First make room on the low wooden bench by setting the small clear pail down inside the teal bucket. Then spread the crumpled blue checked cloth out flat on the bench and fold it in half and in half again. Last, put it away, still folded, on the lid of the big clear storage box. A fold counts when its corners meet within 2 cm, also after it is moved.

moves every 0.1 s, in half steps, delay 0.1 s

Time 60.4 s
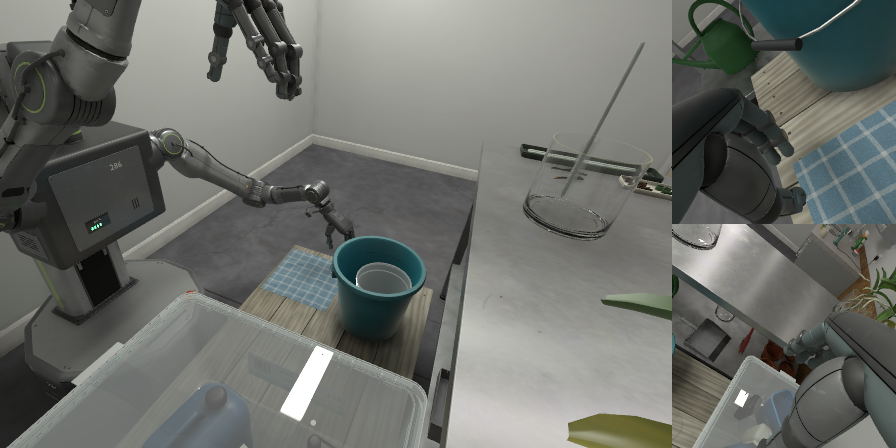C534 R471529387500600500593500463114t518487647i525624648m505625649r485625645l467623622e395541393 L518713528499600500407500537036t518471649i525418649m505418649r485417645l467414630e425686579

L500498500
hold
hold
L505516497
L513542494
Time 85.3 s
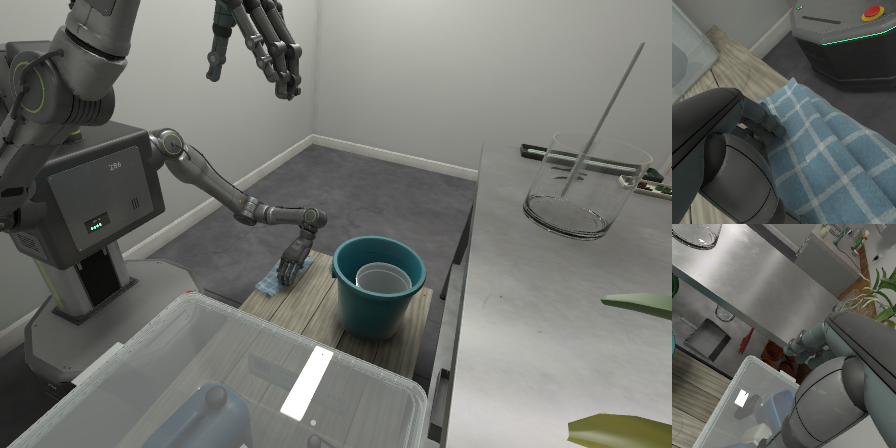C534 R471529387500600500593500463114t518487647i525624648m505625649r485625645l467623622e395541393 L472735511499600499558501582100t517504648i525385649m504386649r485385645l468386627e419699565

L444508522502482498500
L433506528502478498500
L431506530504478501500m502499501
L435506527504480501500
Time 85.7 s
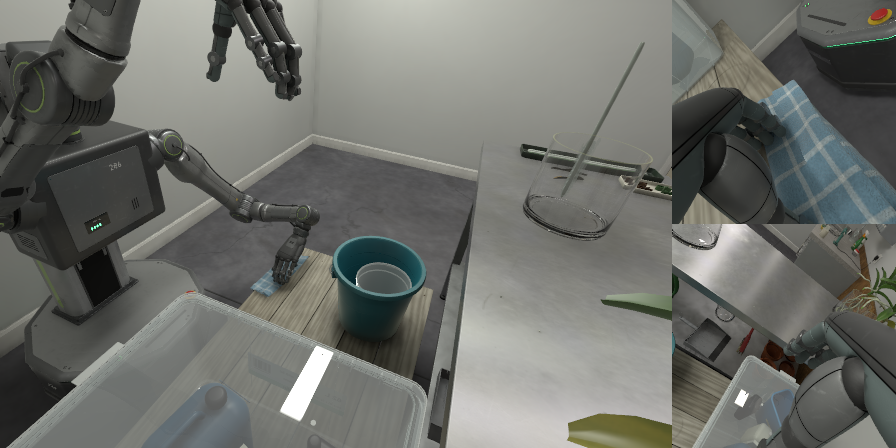C534 R471529387500600500593500463114t518487647i525624648m505625649r485625645l467623622e395541393 L464735514501600498549501587100t517503648i525385649m503384649r485385645l468386627e409701574

L450506521504484501500t501500500m503500501
L466506513m503501501
L480506509t502500500
Lm502502500
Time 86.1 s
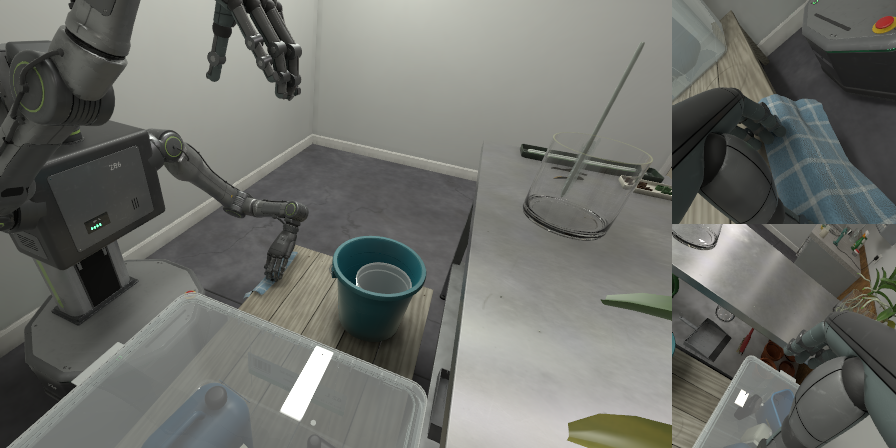C534 R471529387500600500593500463114t518487647i525624648m505625649r485625645l467623622e395541393 L457735516501600498542501591100t517503648i525385649m505384649r485385645l467386627e403701580

hold
hold
Lm501503501
hold
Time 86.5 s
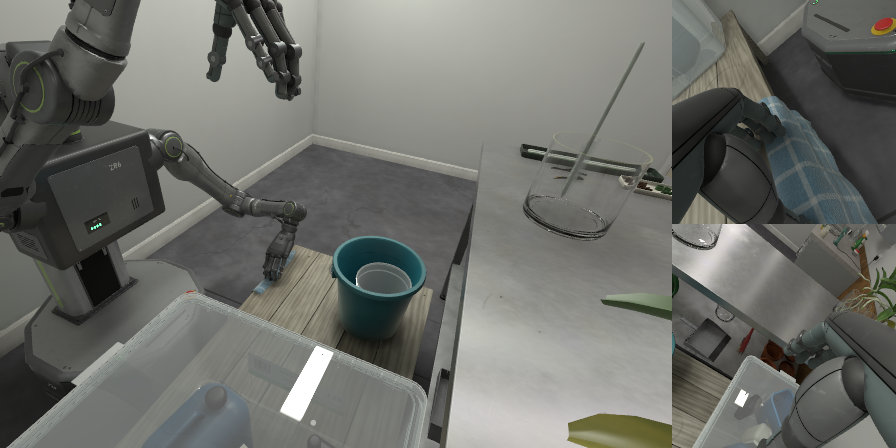C534 R471529387500600500593500463114t518487647i525624648m505625649r485625645l467623622e395541393 L457735517501600499541501591100t517503648i525385649m505384649r485385645l467386627e402701580

hold
Lt502501500m501504501
Lt502501501
hold
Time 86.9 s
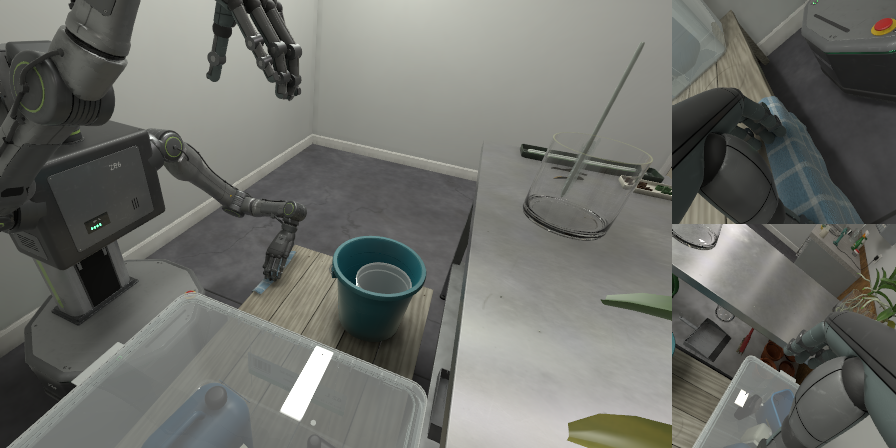C534 R471529387500600500593500463114t518487647i525624648m505625649r485625645l467623622e395541393 L457735517500600499541501591100t518503648i525385649m505384649r485385645l467386627e402701580

hold
Lm500504501
Lt501500500i500502501m500502501r500502500l499500500
Lt500496501i500504501r500506500l500503501
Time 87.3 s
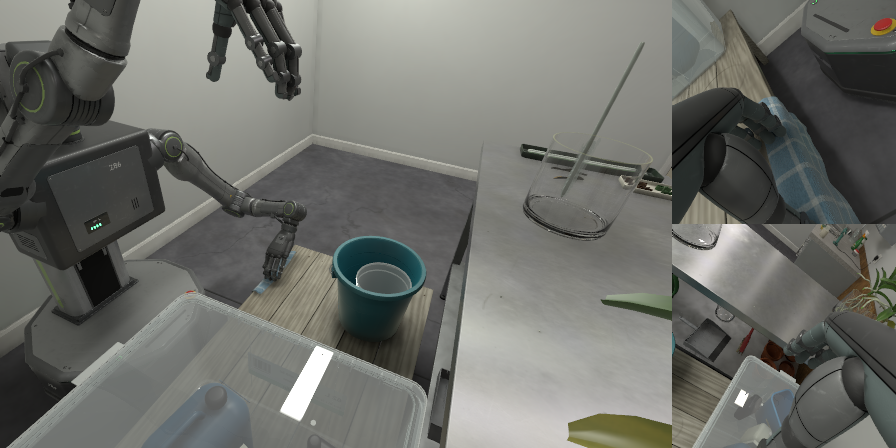C534 R471529387500600500593500463114t518487647i525624648m505625649r485625645l467623622e395541393 L456735517501600499542501591100t518503649i525385649m505385649r485385645l467386627e403701580

Lt500491501i500506501m500503500
Lt500489501i500506500m500504500
Lt500489501i500505500
Lt500492500r500501500l499497499
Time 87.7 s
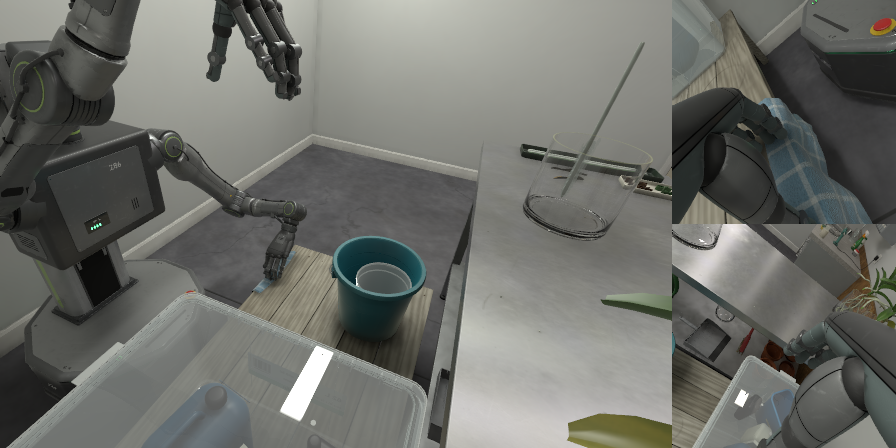C534 R471529387500600500593500463114t518487647i525624648m505625649r485625645l467623622e395541393 L456735517501600499542500591092t518498649i525390650m505386649r485390645l468393629e403701580

Lt501496500i500502500m500503500r500502500l499498500
L498508502500498502500t501499500i500501500r500503500
Lt501501500r500503500l499500500
Lt501501500l500501501
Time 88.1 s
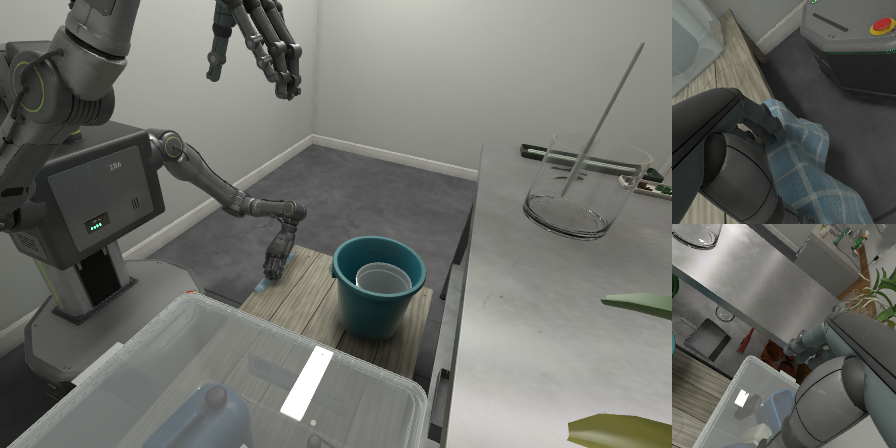C534 R471529387500600500593500463114t518487647i525624648m505625649r485625645l467623622e395541393 L456735517500600500541500591089t517497649i525391650m505387648r485392645l468391629e403701580

Lt501502500
Li500499500r500501500
Lt501503500
hold
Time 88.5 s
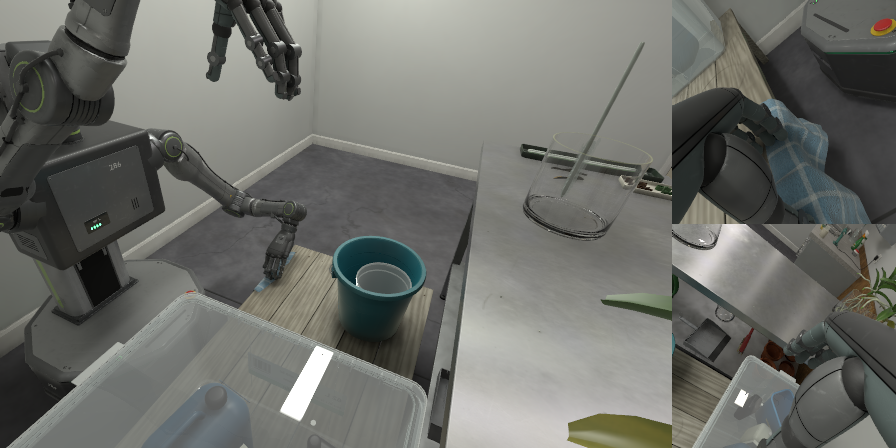C534 R471529387500600500593500463114t518487647i525624648m505625649r485625645l467623622e395541393 L456735517500600500541500591090t517497649i525392650m505388648r485394645l468394630e403701580

Lt501503499
hold
hold
L500506502r500501500
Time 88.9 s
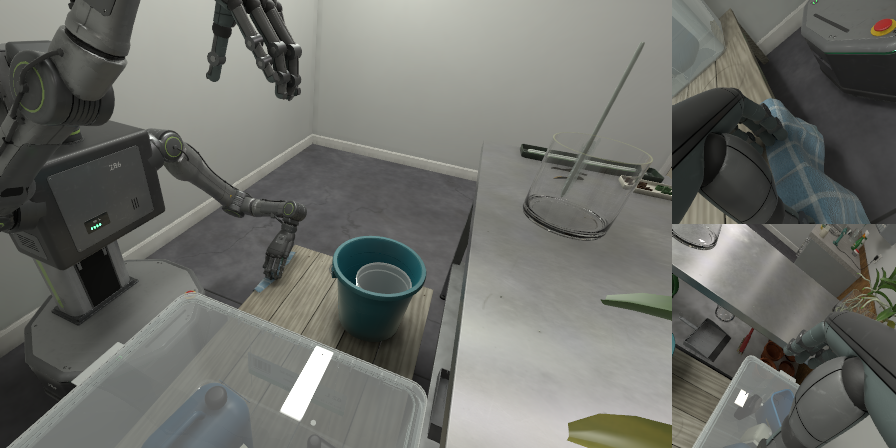C534 R471529387500600500593500463114t518487647i525624648m505625649r485625645l467623622e395541393 L456735517500600499541501591092t517499648i525391650m505388648r485394645l468394630e403701580

Lt501500500i500501500m500502501l499499500
hold
hold
hold
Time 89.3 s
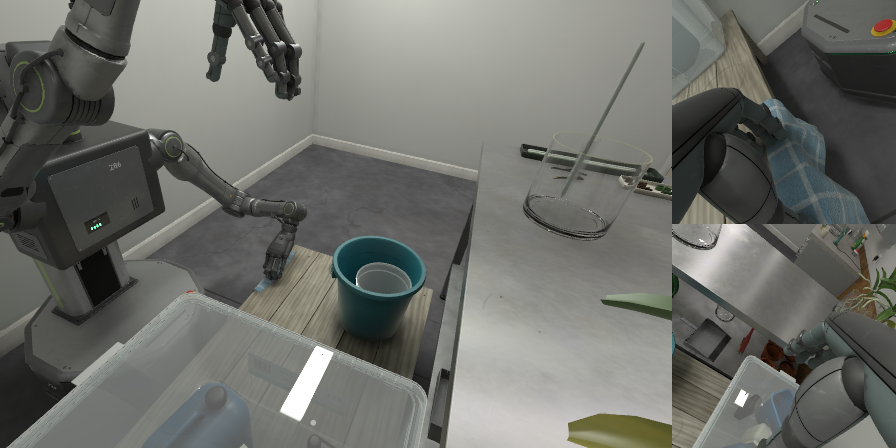C534 R471529387500600500593500463114t518487647i525624648m505625649r485625645l467623622e395541393 L456735517500600499541501591092t517500648i525392649m505388649r485395645l467393630e403701580

hold
L515506494
L530506486r500501500
L550506475
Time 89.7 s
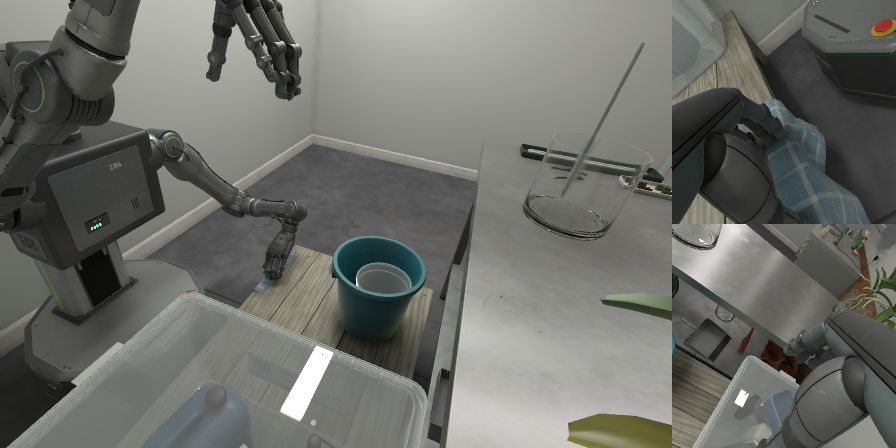C534 R471529387500600500593500463114t518487647i525624648m505625649r485625645l467623622e395541393 L457735517500600499541501591092t518500648i525392649m506388649r485395645l467393630e403701580

L562506465
L569506456
L570506448l500501500
L569506444
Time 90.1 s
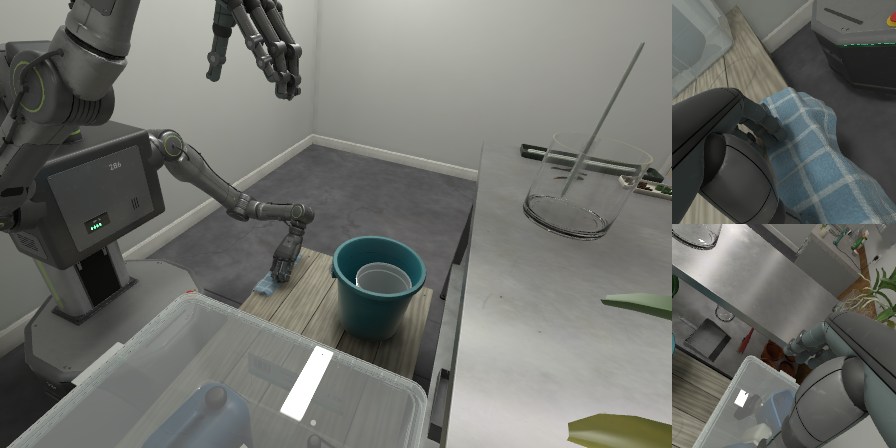C534 R471529387500600500593500463114t518487647i525624648m505625649r485625645l467623622e395541393 L466735512499600499541501591092t520501648i525392649m506390649r485396645l467393630e410701572

L567506441
L563506441
L559502446
L545484458
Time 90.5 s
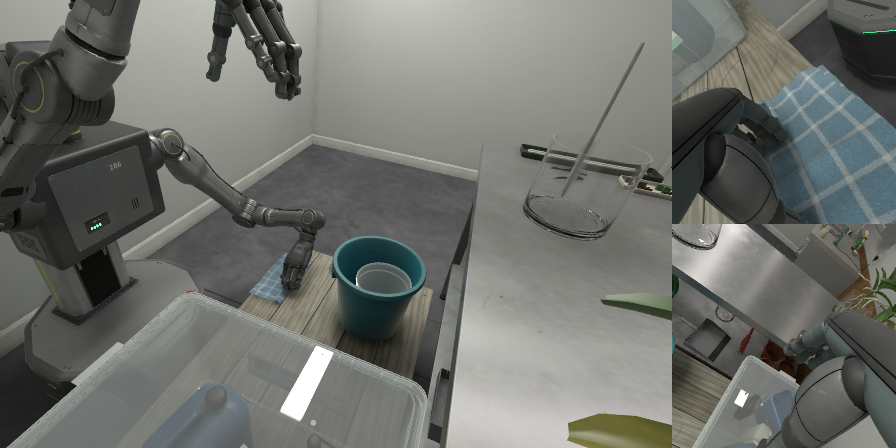C534 R471529387500600500593500463114t518487647i525624648m505625649r485625645l467623622e395541393 L478735501499600499541501591092t519501648i525392649m506391649r485396645l467394630e422700557

L530464472
L515446484m499500500
L505442493t499500500i500496500m499498500r500491500l500492497
L500456498t500503500i500493500m500495500r500489500l500490496
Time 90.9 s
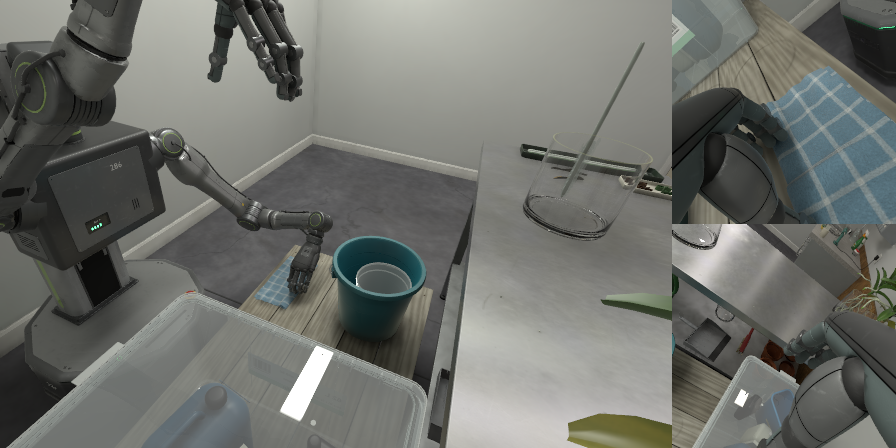C534 R471529387500600500593500463114t518487647i525624648m505625649r485625645l467623622e394541393 L483732497499600499541501591091t518500648i525392650m505390649r485396645l467394630e426698554

hold
Lm500497500
Lt500501500
hold
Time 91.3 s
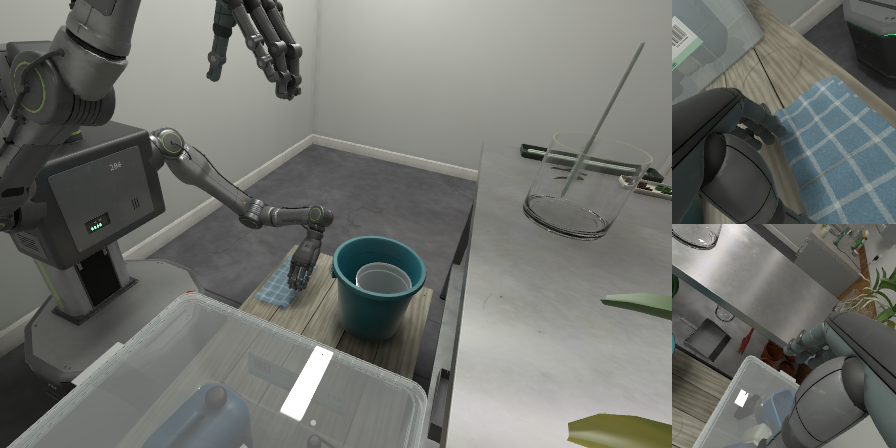C534 R471529387500600500593500463114t518487647i525624648m505625649r485625645l467623622e394541393 L483727497500600499541501591100t518503648i525385650m505385649r485385645l467384626e427696555

hold
L506476511500492500500t500496500i500502500m500503500r500503500l500515504
L512452526500484500500t500492500i500506500m500507500r500507500l500518504
L522422544500472498500t500490500i500509500m500510500r500510500l500519503
L526404554500466498500t500489500i500510500m500511500r500511500l500513501
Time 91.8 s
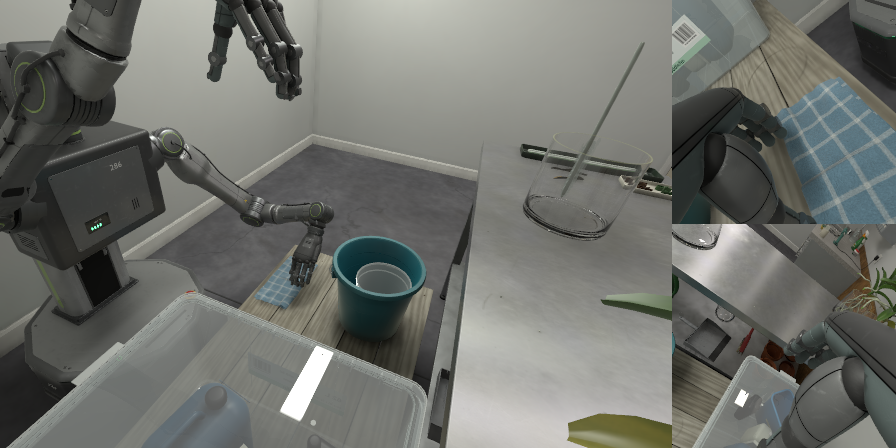C534 R471529387500600500593500463114t518487647i525624648m505625649r485625645l467623622e395541393 L484722499500600500536501593090t518498648i525389650m505390649r485390645l467400630e428695557

L529390561500462500500t500489500i500510500m500511500r500511500l500511500
L531386563500460500500t500489500i500510500m500511500r500511500l500505500
L531384565500458500500t500490500i500510500m500511500r500511500l500504500
L531384565500458500500t500490500i500511500m500511500r500511500l500503500
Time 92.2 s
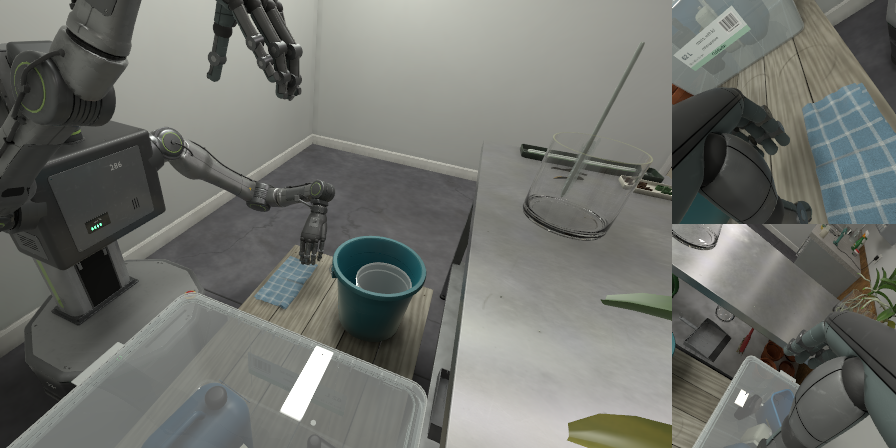C534 R471529387500600500593500463114t518487647i525624648m505625649r485625645l467623622e395541393 L490703510500600500512500599061t518483648i525404650m505405649r485406645l467412630e432682575

L529386563500460500500t500490500i500511500m500511500r500511500
L526394558500464500500t500491500i500506500m500505500r500505500
L522416546500470500500t500497500i500506500m500505500r500504500
L515440533500478500500t500497500i500504500
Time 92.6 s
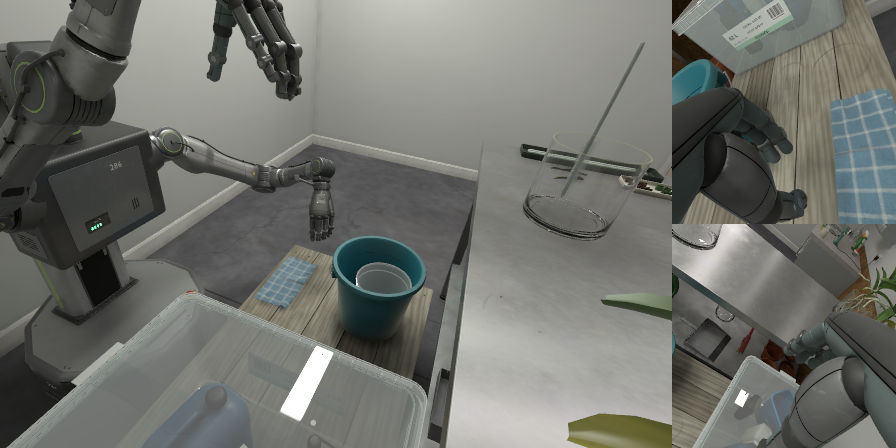C534 R471529387500600500593500463114t518487647i525624648m505625649r485625645l467623622e395541393 L495686520500600500491500600041t518473648i525414650m505415649r485415645l467414630e434668588

L507466519t500496499i500505499m500503499
Lt500499500i500502500m500501500
Lt500499500
hold
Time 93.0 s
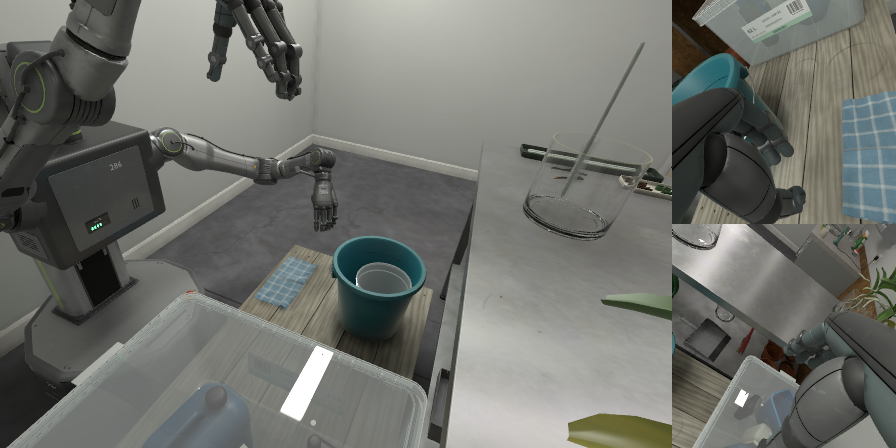C534 R471529387500600500593500463114t518487647i525624648m505625649r485625645l467623622e395541393 L496682523500600500486500599035t518471648i525418649m505418649r486416645l467414630e434664590

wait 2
L485514482500506500500
L469532463500512500500
L450556440500520500500
L440570428500524500500
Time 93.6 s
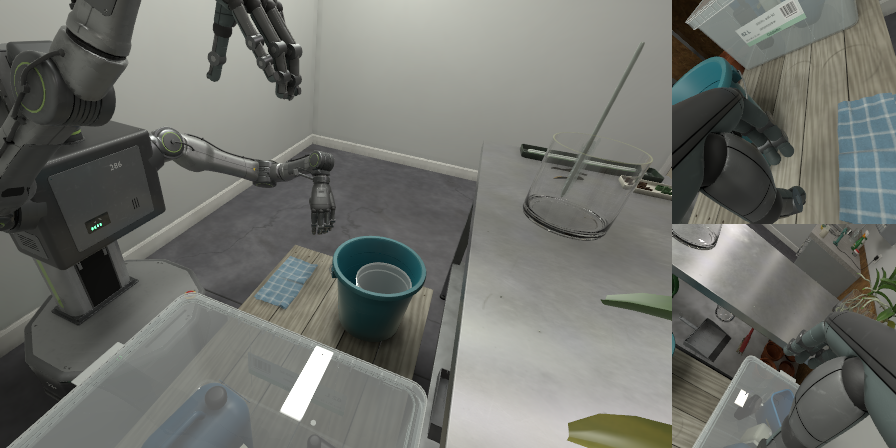C534 R471529387500600500593500463114t518487647i525624648m505625649r485625645l467623622e395541393 L492686518500600500491500600036t518471648i525418650m505418649r486417645l467414630e433669587

L431578417500528500500
L428580414500530500500
L426582412500530500500
L426582412500530500500
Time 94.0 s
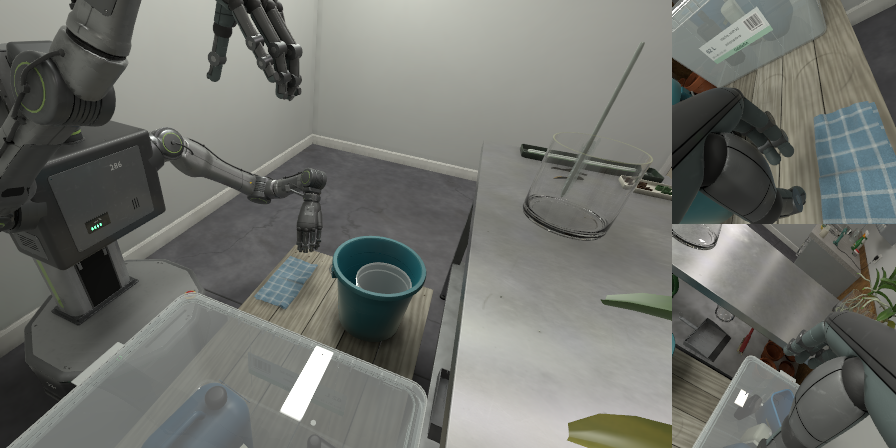C534 R471529387500600500593500463114t518487647i525624648m505625649r485625645l467623622e395541393 L481700505500600500507500600036t518471648i525418650m505418649r486417645l467414630e429685575

L426582412500530500500
L426582412500530500500
L426582412500530500500
L430584415500530500500
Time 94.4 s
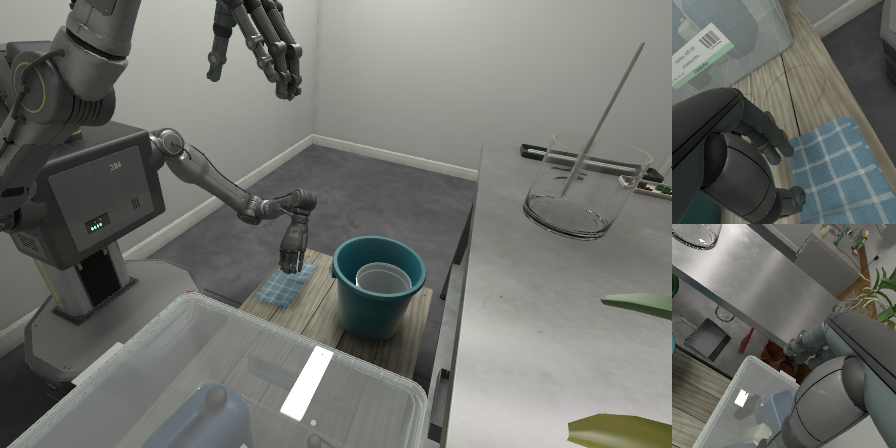C534 R471529387500600500593500463114t518487647i525624648m505625649r485625645l467623622e395541393 L469714490500600500524500597036t518471648i525418650m505418649r486417645l467414630e422700557

L438586426498526500500
L450588442500520500500
L467584463500514500500
L481574479
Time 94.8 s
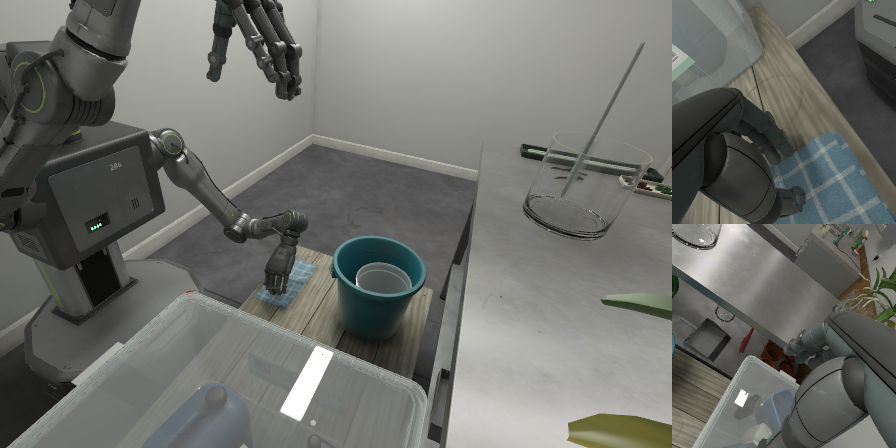C534 R471529387500600500593500463114t518487647i525624648m505625649r485625645l467623622e395541393 L460729480500600500536500593035t518471648i525418650m505418649r486417645l467414630e412710543

L491554491
L496534497
L498516500
L498508502500500500500i500499500m500499500
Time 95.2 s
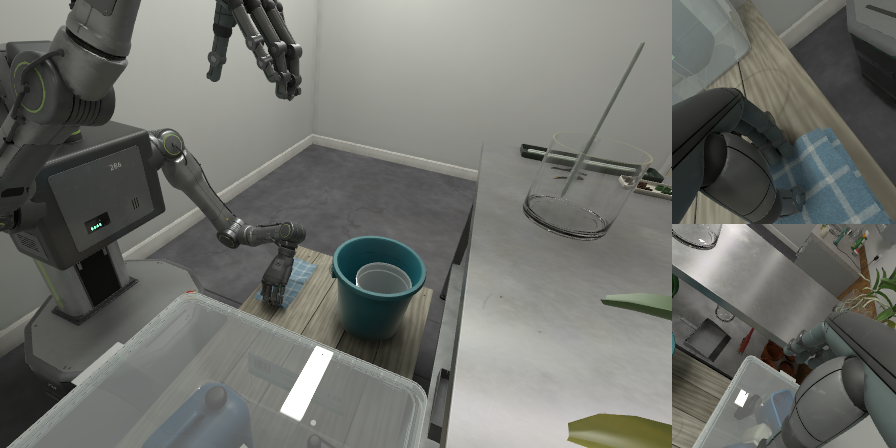C534 R471529387500600500593500463114t518487647i525624648m505625649r485625645l467623622e395541393 L459735479500600500538500593035t518471648i525419649m505418649r486417645l467414630e408712541

hold
Li500498500
Lm500498501
Li500498500
L499508504t500497500i500502500m500502500r500504500l500503500
L501508506t500495500i500503500m500504500r500505500l500505500
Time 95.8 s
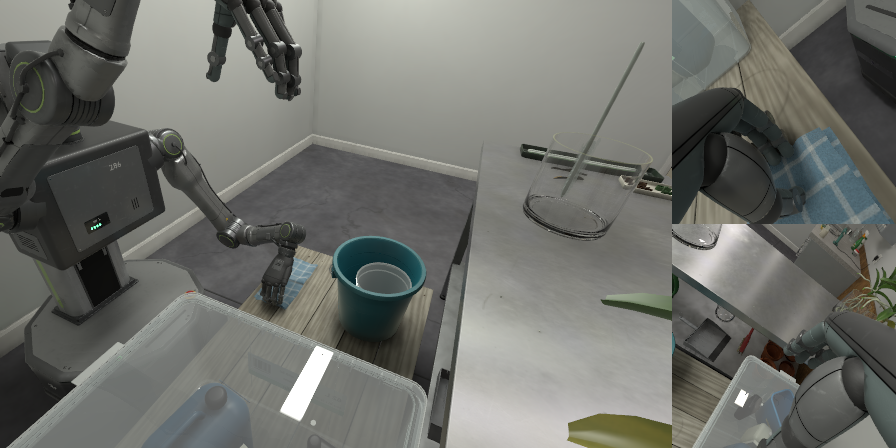C534 R471529387500600500593500463114t518487647i525624648m505625649r485625645l467623622e395541393 L459735479500600499538500593035t518471648i525418649m505418649r486417645l467414630e408712541

L501508508r500505500l500505500
L502508510t500495500i500503501m500504501r500505500l500505500
L502508510t500495500i500503501m500504501r500505500l500505500
L502508512i500504500m500504500r500505500l500505500
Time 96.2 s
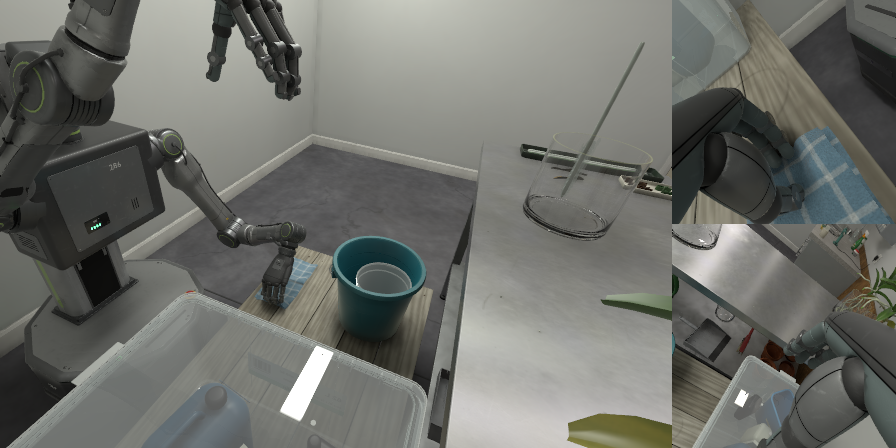C534 R471529387500600500593500463114t518487647i525624648m505625649r485625645l467623622e395541393 L460735479500600499538501592028t518467648i525420649m505423649r486423645l467421630e408712542

L504508513t500496500i500507500m500505500r500505500l500505500
L504508513t500496500i500507500m500505500r500505500l500505500
L502508512t500496500m500504500r500505500l500505500
L502508512t500496500i500499499m500505500r500505500l500505500
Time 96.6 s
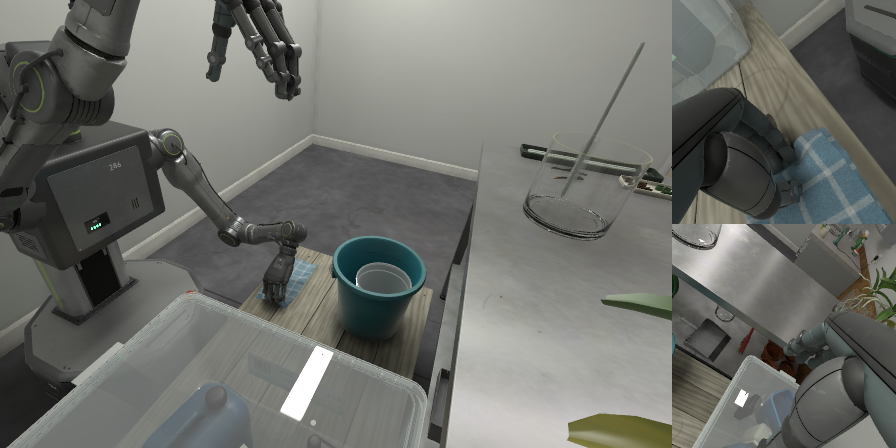C534 R471529387500600500593500463114t518487647i525624648m505625649r485625645l467623622e395541393 L460735480500600499538501592018t518462648i525425650m505428649r486429645l467426630e409712543

L502508514t499496500m500505500r500505500l500505500
L504508515t500496500r500505500l500505500
Lt500497500m500504500r500505500l500505500
Lt500497501i500497501m500499501r500505500l500505500
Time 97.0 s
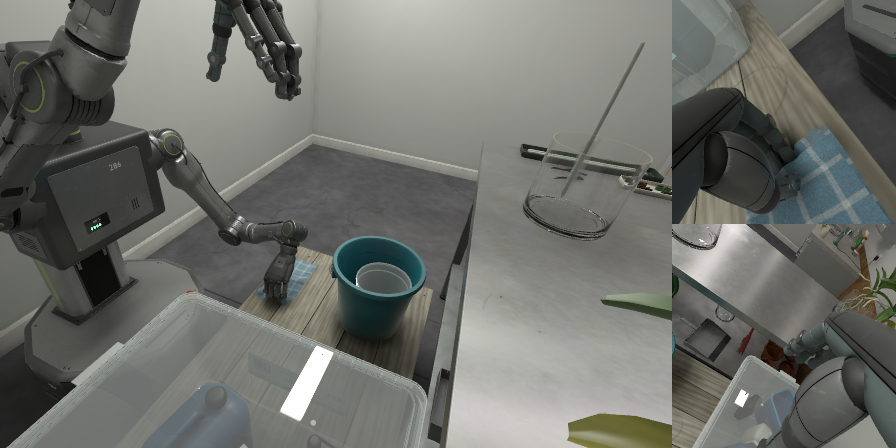C534 R471529387500600500593500463114t518487647i525624648m505625649r485625645l467623622e395541393 L461735482500600499538501592008t518455647i525426648m505433649r485436645l467433630e409711545

Lt500498501r500505500l500505500
Lt500497501r500505500l500505500
L499508504t500496500
Lt500495500
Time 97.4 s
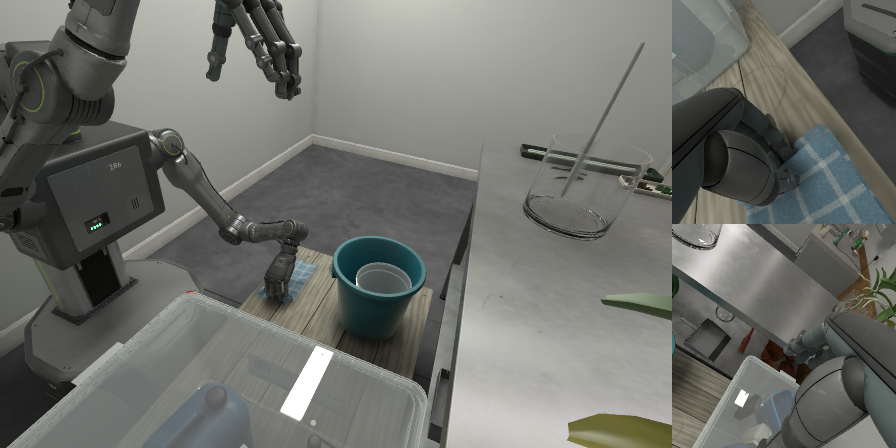C534 R471529387500600500593500463114t518487647i525624648m505625649r485625645l467623622e395541394 L461735483500600499538501592005t518452648i524425649m505433649r485441645l467439630e409711545

Li501499500r500493500l500496500
Lt501487495i500506499m500504499r500491500l500491500
Lt503475488i500513496m500508497
Lt504468483i499517495m500510496r500497500
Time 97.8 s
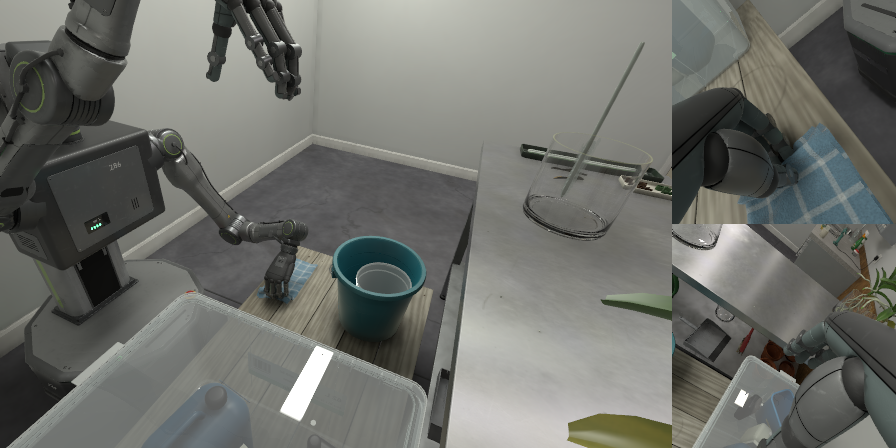C534 R471529387500600500593500463114t518487647i525624648m505625649r485625645l467623622e395541393 L461735483500600499538501592001t518447648i525425648m505432649r485437645l467436630e409711545

hold
hold
L503482509
L506456517
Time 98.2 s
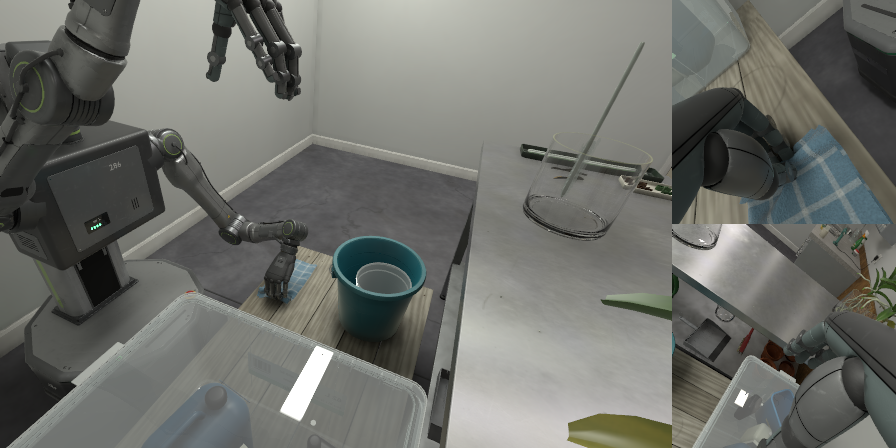C534 R471529387500600500593500463114t518487647i525624648m505625649r485625645l467623622e395541393 L461735483500600499538501592000t519445647i524427648m504433648r485434645l467431630e409711545

L510430528
L513412536500502500500
L519412549
L523420560500504500500
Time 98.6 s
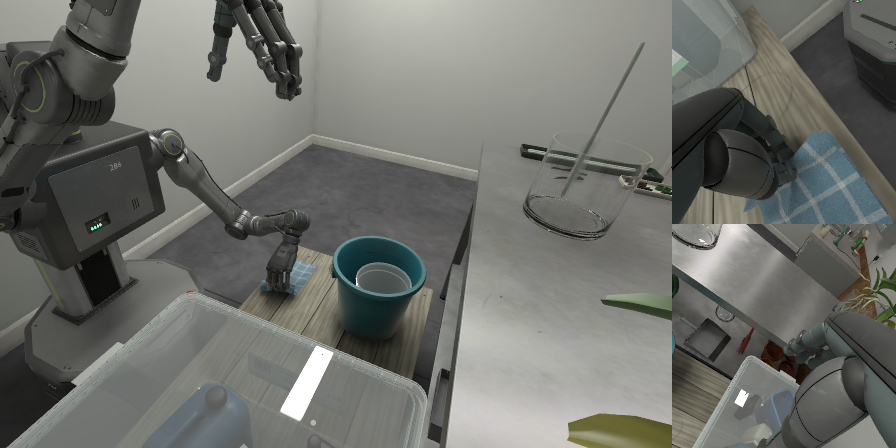C534 R471529388500600500593500463114t518487647i525624648m505625649r485625645l467623622e394541393 L463723488500600499538500592000t519444647i524427649m504434649r485434645l467431630e416705552

L530438573
L532456584
L535478590500502500500
L537496592
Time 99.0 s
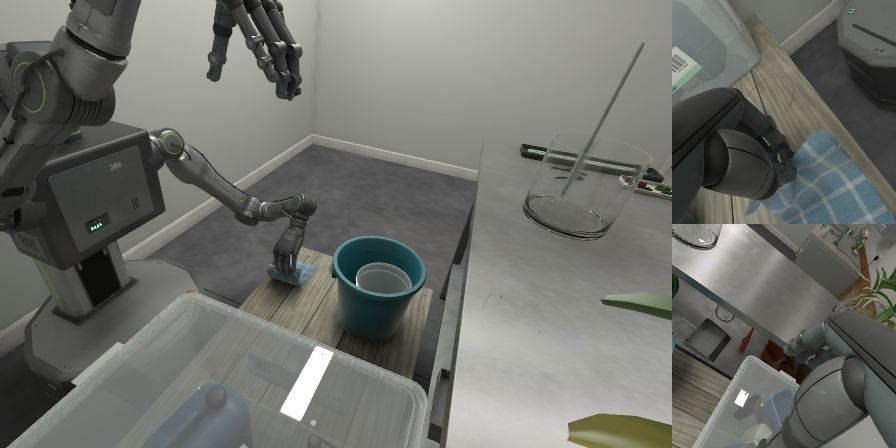C534 R471529387500600500593500463114t518487647i525624648m505625649r485625645l467623622e395541393 L469715501500600499540501592000t519444647i524427649m504434649r485434645l467431630e422696566

L535520588502502500500
L531540579502502500500
L523564562
L517578547
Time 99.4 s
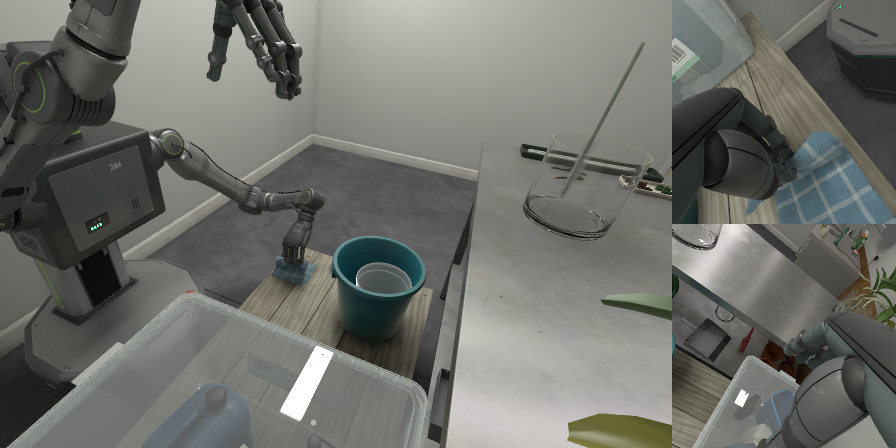C534 R471529387500600500593500463114t518487647i525624648m505625649r485625645l467623622e395541393 L474719513499600499541501591000t519444647i524427649m504434649r485434645l467431630e422692574

L510578530
L506564517
L501540508
L500518502
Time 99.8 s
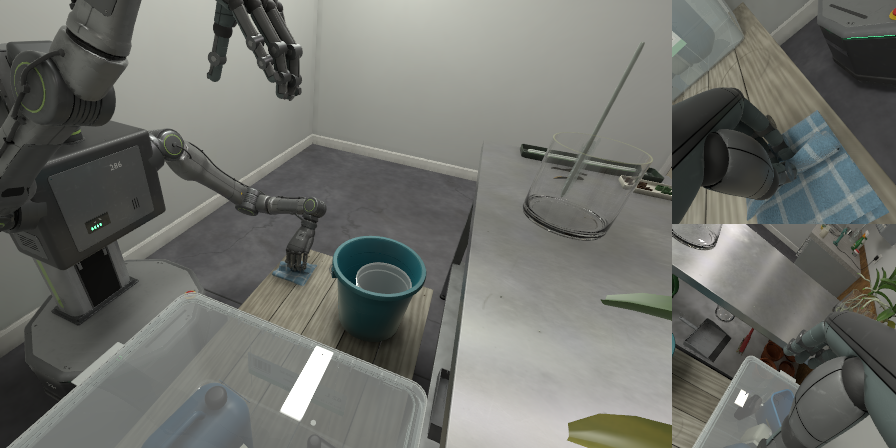C534 R471529387500600500593500463114t518487647i525624648m505625649r485625645l467623622e395541393 L476732519499600500541501591000t519444647i524427649m504434649r485434645l467431630e418695575

hold
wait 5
L500498498
hold
hold
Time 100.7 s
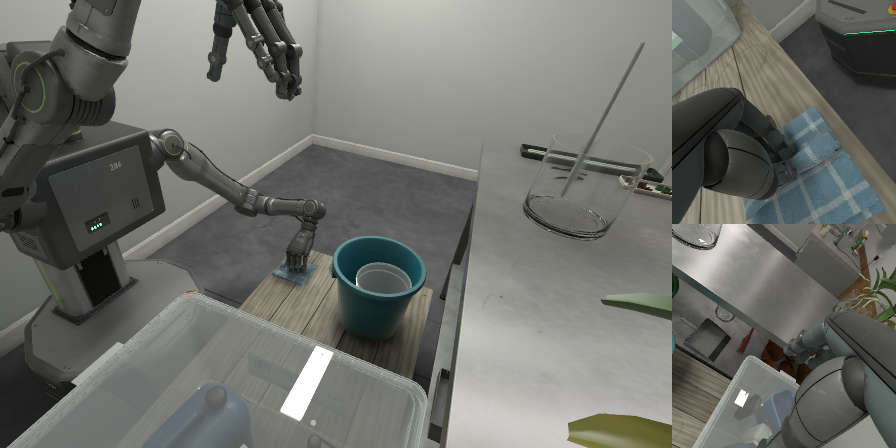C534 R471529387500600500593500463114t518487647i525624648m505625649r485625645l467623622e395541393 L476733518500600500541500591000t519444647i524427649m504434649r485434645l467431630e418695575

hold
Lt503472485
Lt502484492i500509497m501503498r500496500l500497500
Lt500507499i501499499m501493499r500491500l500491500
Lt499524501i501492500m500486500r500489499l499486500
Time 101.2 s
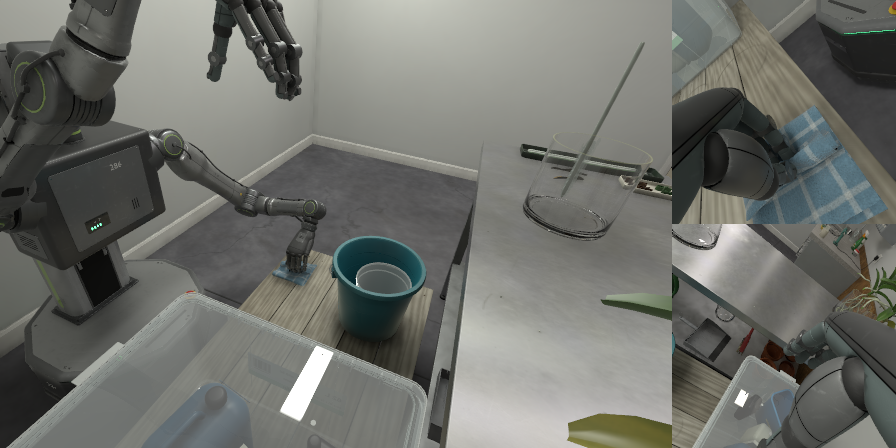C534 R471529387500600500593500463114t518487647i525624648m505625649r485625645l467623622e395541393 L476733518500600500541500591000t520445646i525427648m505432648r485430645l467428630e418695574

Lt498527502i500490501m500485501r500490499l500488500
Lt499522502r500491500l500492500
Lt499508501i500497501
Lt500501500m500499500
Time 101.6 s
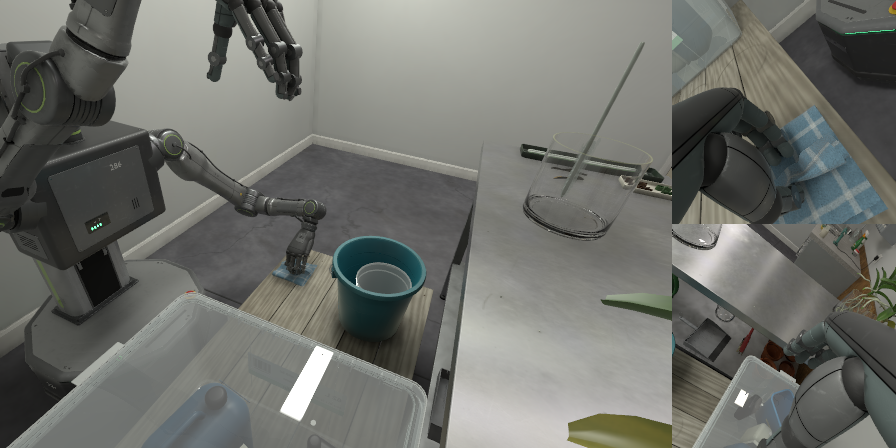C534 R471529387500600500593500463114t518487647i525624648m505625649r485625645l467623622e395541393 L476733518500600500541500591035t518470648i525418649m505418649r485419644l467416630e418695574

Li500501500m500501500
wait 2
L498478498t500499500i500502500m500501500r500502500l500502500
L497460493t500495500i500506500m500505500r500505500l500505500
L492452483t500492500i500509500m500508500r500509500l500509500
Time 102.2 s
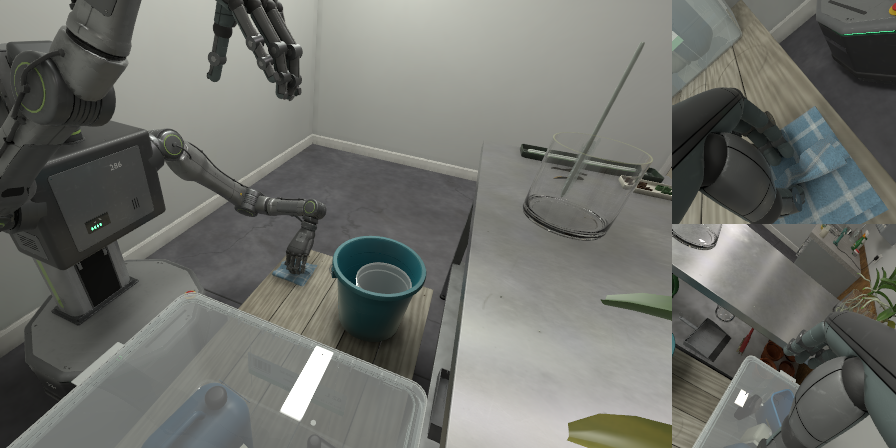C534 R471529387500600500593500463114t518487647i525624648m505625649r485625645l467623622e395541393 L476731518500600500541500591031t518469648i525420649m505420649r485419645l467417630e418694575

L486460472t500489500i500510500m500510500r500510500l500510500
L483484463t500491500i500506500m500505500r500505500l500506500
L484506461t500497500i500505500m500505500r500505500l500505500
L488528472i500501500m500501500
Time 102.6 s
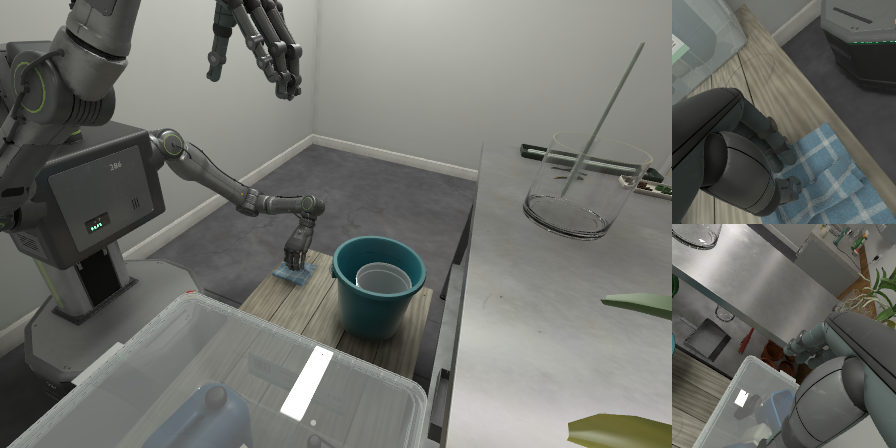C534 R471529387500600500593500463114t518487647i525624648m505625649r485625645l467623622e395541393 L474726514500600500541500591012t518459648i525429649m505428649r485428645l467426630e419694574

L494540487t500497499i500504499m500502500
L501540508t500500501i500501500m500501500
L508530526t500499500i500501500
L516516543t501494498i500503499m500502499
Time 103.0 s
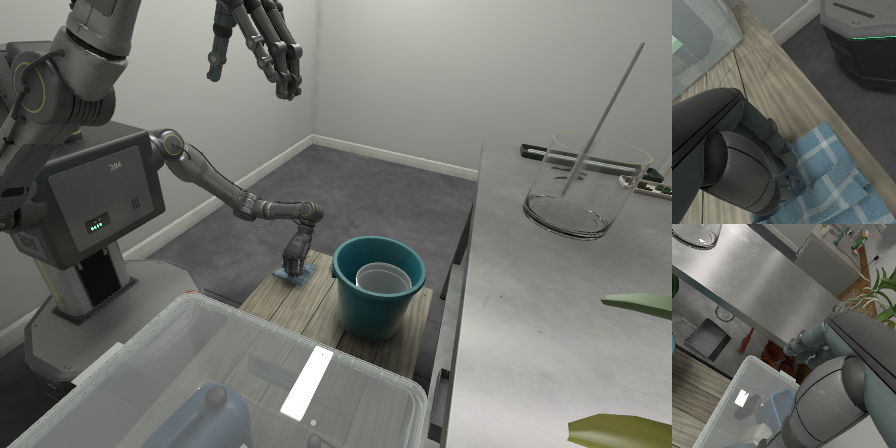C534 R471529387500600500593500463114t518487647i525624648m505625649r485625645l467623622e395541393 L473733512500600500541500591009t518458648i525432649m505431649r485431645l467428630e417698570

L520506554t500499500i500499500m500501500
L522502558i500499500
L524498558
L523498560
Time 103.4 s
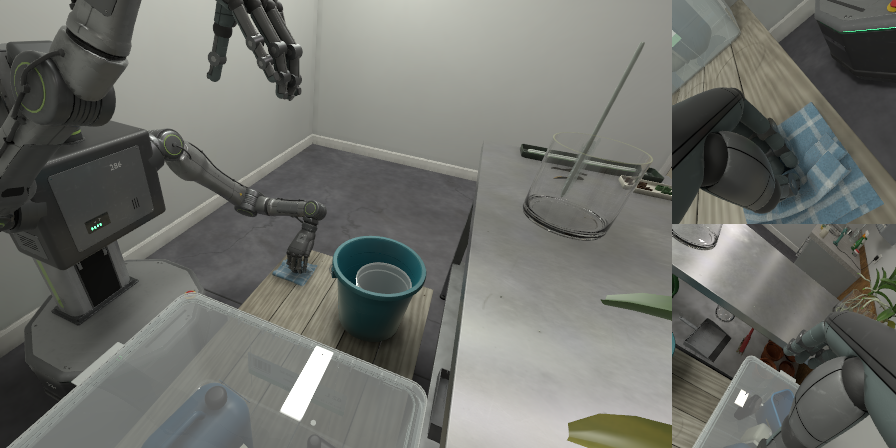C534 R471529387500600500593500463114t518487647i525624648m505625649r485625645l467623622e395541393 L477734522500600500541500591008t518457648i525432649m505431649r485431645l467429630e418694576

L523496560
L523496560
L524492558
L521476550
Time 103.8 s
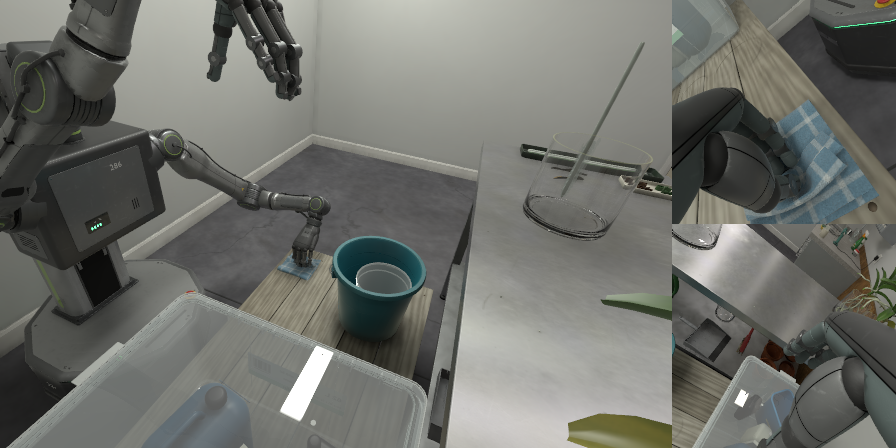C534 R471529387500600500593500463114t518487647i525624648m505625649r485625645l467623622e395541393 L481734530500600500541501591008t518457648i525432649m505431649r485431645l467429630e419691580

L523454538500498498500
L528428512500494498500
L538406488500488500500
L550396461500482500500
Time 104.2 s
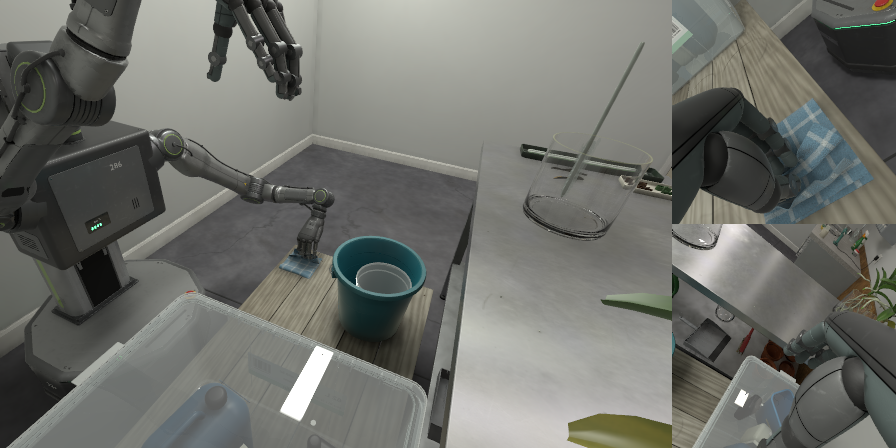C534 R471529387500600500593500463114t518487647i525624648m505625649r485625645l467623622e395541393 L486725535500600499538501592008t518457648i525432649m505432649r485431645l467429630e423683585

L561396442500478500500
L565400433500476500500
L562406434500478500500
L550424447500480500500
